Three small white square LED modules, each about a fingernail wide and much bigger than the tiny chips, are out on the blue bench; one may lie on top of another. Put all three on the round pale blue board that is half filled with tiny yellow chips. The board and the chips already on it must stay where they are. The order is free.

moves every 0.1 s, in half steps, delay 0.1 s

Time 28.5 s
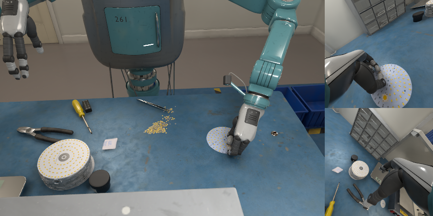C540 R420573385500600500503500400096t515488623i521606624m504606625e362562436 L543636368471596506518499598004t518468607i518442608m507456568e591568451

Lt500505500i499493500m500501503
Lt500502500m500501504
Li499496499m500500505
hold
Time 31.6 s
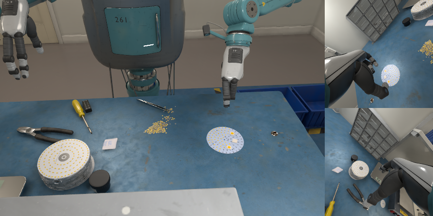C540 R420573385500600500503500400096t515488623i521606624m504606625e362562435 L541606387500600500518500598039t515491615i515416616m506456574e600554461

hold
hold
hold
hold
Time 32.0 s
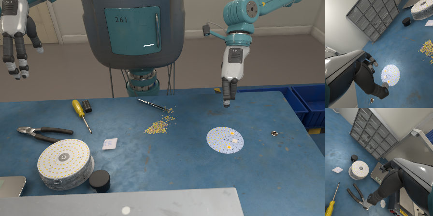C540 R420573385500600500503500400096t515488623i521606624m504606625e362562435 L541606387500600500518500598039t515491615i515416616m506456574e600554461

done
